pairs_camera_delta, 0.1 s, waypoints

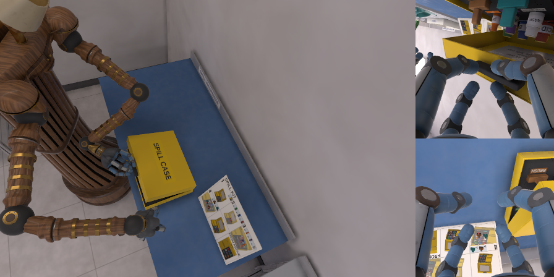R -282 429 1266, 5 29 96, 39 -89 25, 60, tips 0 -40 179, 40 0 179, 0 40 179, -39 0 179. L -448 176 1444, 84 53 13, -8 -10 99, 33, tips 0 27 179, 26 0 179, 0 -26 179, -26 0 179. Base. Camera 2392, 11 -49 -86

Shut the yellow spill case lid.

R: position x=+1 y=+0 z=+1 thumb thumb_x=+0 thumb_y=+0 thumb_z=-1 index index_x=+0 index_y=+0 index_z=+0 middle middle_x=+0 middle_y=+0 middle_z=+0 ring ring_x=+0 ring_y=+0 ring_z=+0 | L: position x=-18 y=+24 z=+26 rotation rx=+3.2 ry=+5.1 rz=-0.9 grip=-1 thumb thumb_x=+0 thumb_y=-2 thumb_z=-1 index index_x=+0 index_y=+0 index_z=+0 middle middle_x=+0 middle_y=+0 middle_z=+0 ring ring_x=+1 ring_y=+1 ring_z=+0 | base forward=+0 left=+0 turn_left=+0.0
